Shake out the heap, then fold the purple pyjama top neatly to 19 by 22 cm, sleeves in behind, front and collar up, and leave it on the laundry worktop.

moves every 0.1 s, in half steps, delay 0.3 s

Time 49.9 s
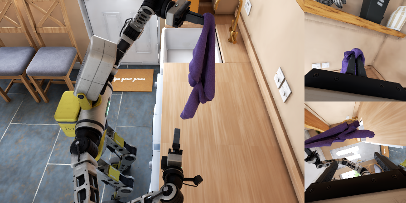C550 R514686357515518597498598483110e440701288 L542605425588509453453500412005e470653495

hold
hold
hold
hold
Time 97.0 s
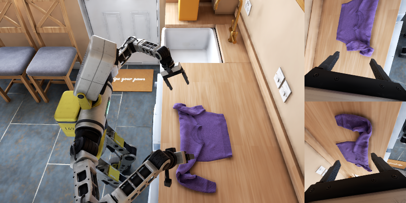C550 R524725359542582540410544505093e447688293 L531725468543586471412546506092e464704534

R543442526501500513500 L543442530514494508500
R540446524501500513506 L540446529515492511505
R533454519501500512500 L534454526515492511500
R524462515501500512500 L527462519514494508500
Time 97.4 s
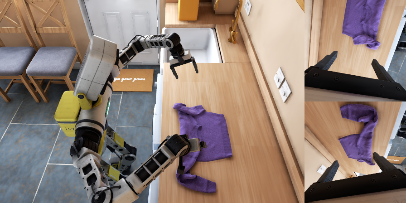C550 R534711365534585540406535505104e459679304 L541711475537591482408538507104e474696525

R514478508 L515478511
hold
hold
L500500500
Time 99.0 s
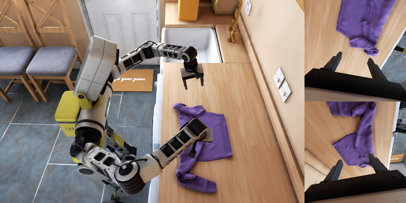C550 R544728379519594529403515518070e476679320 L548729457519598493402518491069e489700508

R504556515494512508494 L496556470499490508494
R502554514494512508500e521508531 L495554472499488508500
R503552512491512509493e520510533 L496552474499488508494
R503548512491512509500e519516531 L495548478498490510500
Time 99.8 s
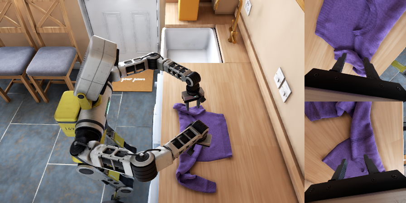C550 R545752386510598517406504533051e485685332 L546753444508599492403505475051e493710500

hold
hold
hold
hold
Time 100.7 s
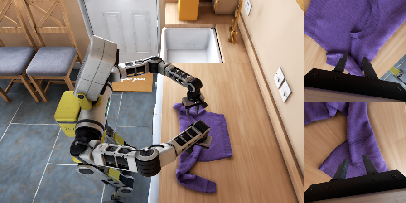C550 R546759387506599513408500539045e487688337 L546759440503600492405500468044e494713497

R497534492 L499536497
R496532494 L501532498
R497520497 L501520498
R499506497
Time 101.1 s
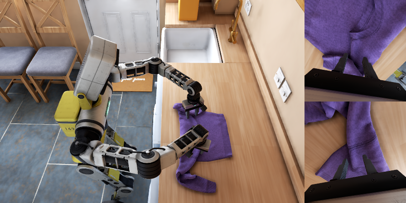C550 R545767385506599513408500539045e488692335 L546767440503600492405500468044e494716496

hold
hold
R500500500500500500491 L500500500500500500491
hold
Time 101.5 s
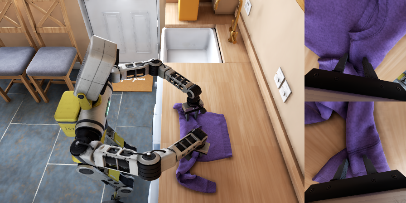C550 R545771385506599513408500539045e488693335 L546770440503600492405500468044e494717496

hold
hold
R500500500500500500491 L500500500500500500491
hold
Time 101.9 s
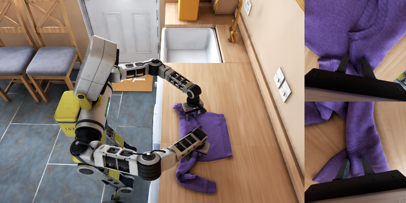C550 R545771385506599513408500539036e488693335 L546770440503600492405500468035e494717496

hold
hold
R500500500500500500491 L500500500500500500490
hold
hold
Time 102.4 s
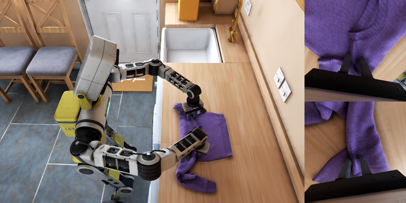C550 R545771385506599513408500539027e488693335 L546770440503600492405500468026e494717496

hold
R500500500500500500491 L500500500500500500492
hold
hold
hold
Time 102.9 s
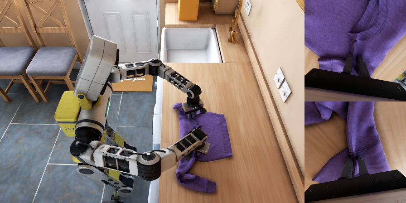C550 R545771385506599513408500539007e488693335 L546770440503600492405500468007e494717496

R500500500500500500495 L500500500500500500495
hold
hold
hold
hold
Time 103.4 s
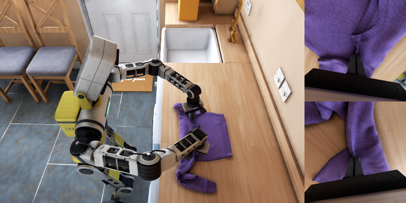C550 R545771385506599513408500539002e488693335 L546770440503600492405500468002e494717496

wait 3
R493478501 L493478501
R485454500 L484454502
R480442500 L479444502
R479446502 L480446500
R482448501 L482446501
R482450501 L482450501
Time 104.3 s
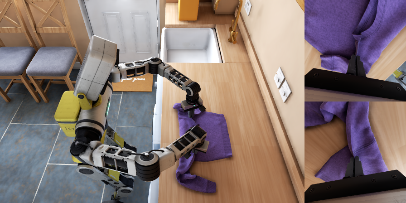C550 R542763385506599513408501539002e486688332 L543763440503600492405500468002e493714498

R488468501 L488468501
hold
R500502500
hold
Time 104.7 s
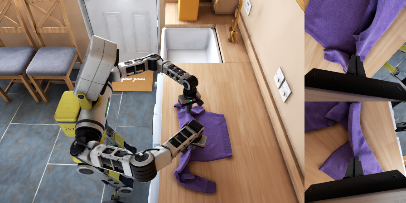C550 R539753385506599513408501539002e484684330 L540753440503600492405500468002e493711500

hold
hold
hold
hold
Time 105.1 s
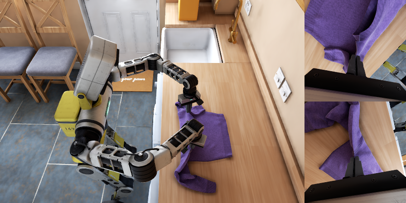C550 R538753385506599513408500539002e483683330 L540753440503600492405500468002e493710500

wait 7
R494482499502494501500 L497482497500508500500e499484502
R488464497502486501500 L494464495498516499500
R484450497503482499500e485476489 L489450495496518498500
R481446498503482499500 L487448494496518500500
R482444496502484501500 L486444496497520501500
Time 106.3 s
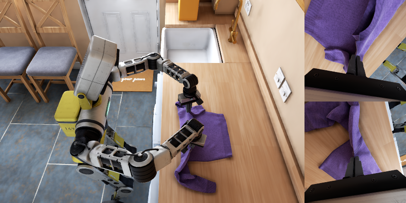C550 R538751385505599514407500536002e483683330 L539750440503600491404500472002e493709500

R483442494502484501500 L488440492497520501500
R487440494503482499500 L492440494496520500500
R491438496501482498500 L495440496496520498500
R497438497501488494500 L500438496497514492500
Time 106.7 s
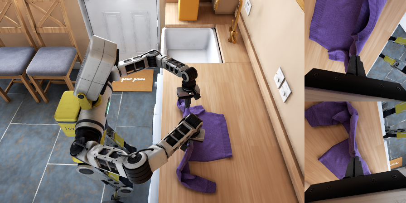C550 R534739384504599516403500524002e480678327 L536739439501599488401500486002e493704500

R502438496499492487500 L502436495498508486500
R504434495499494482500e476470494 L503434497497506481500
R505432494499494482500e475468493 L503432497497506481500
R505430494501494483500 L505430498497506481500
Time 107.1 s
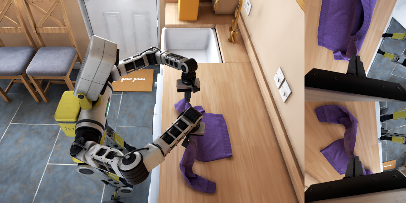C550 R532724383507598517401505513002e476673325 L536724437505599485400505498002e493697499

R507426494499494482500 L506426496497506481500
R506424496500494480500 L506426496497506483500e491460496
R505424498500494480500 L506426496497506483500e486450498
R506426496499494482500 L506424496497506481500e483448499
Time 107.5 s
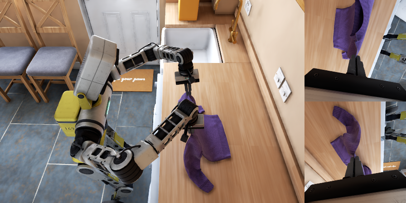C550 R533711382518597518402517509002e472668324 L537710437517597483402517502002e492692499

R507426494499494482500 L506424496497506481500e485454495
R506428496499494482500 L506428496497506481500
R506428496501496483500 L506430496497506481500
R506432496499496482500 L505432498497506481500
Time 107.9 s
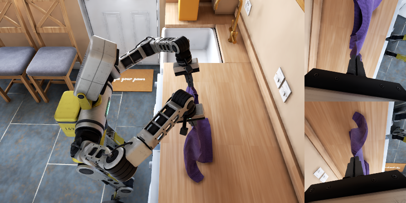C550 R535694381530594518405530504002e468663324 L538694436528594480405530506002e489682498

R503436497500494480500 L505436498497506481500
R505440498500494480500e482482501 L505440498497506481500
R506446496500494480500e482484501 L506444496497506481500
R505452498499494482500 L506452496497506481500
